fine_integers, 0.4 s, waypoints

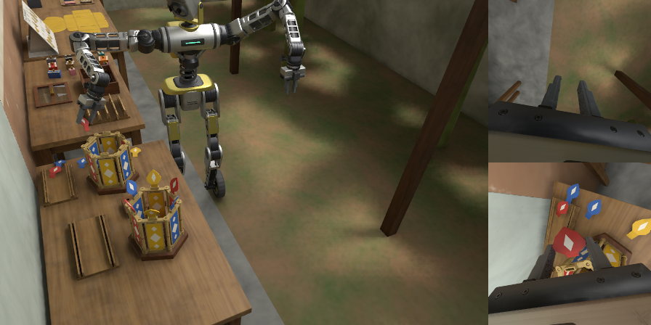R 339 -560 261, 9 -49 -87, -55 70 -45, 53. L 452 393 340, 1 0 -100, -7 100 0, 30. Base. Camera 1920 -434 1233, -72 30 -63, 34 94 5
33853,-55972,26068,8968,-28413,7826,5303,45174,39295,33955,-1109,31320,50,2962,0,0,0

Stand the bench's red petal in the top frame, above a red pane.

39844,-56431,29734,14555,-23946,9634,4819,45170,39299,33956,-1110,31320,45,2962,0,0,0
